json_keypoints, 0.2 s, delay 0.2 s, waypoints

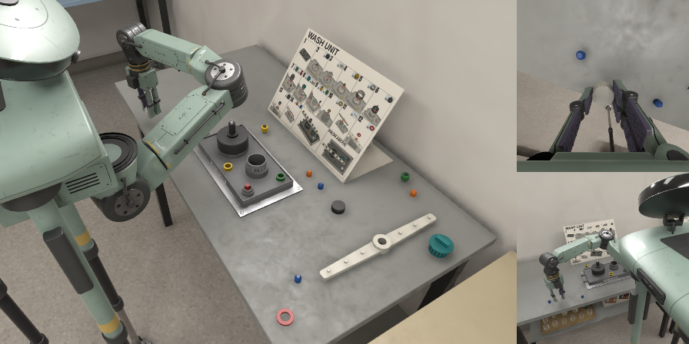R 429 444 61, 1 0 -100, 37 -93 0, 32. Base. Camera 189 -690 824, 36 63 -69, 87 -50 0
{"arm": {"points": [428.2, 443.8, 180.7, 419.3, 468.2, 60.7, 438.5, 420.0, 60.7]}, "base": [0.0, 0.0, 0.000]}

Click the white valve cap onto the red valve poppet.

{"arm": {"points": [434.3, 420.9, 194.4, 426.3, 441.3, 74.3, 442.5, 399.8, 74.5]}, "base": [-0.6, 0.5, 0.001]}
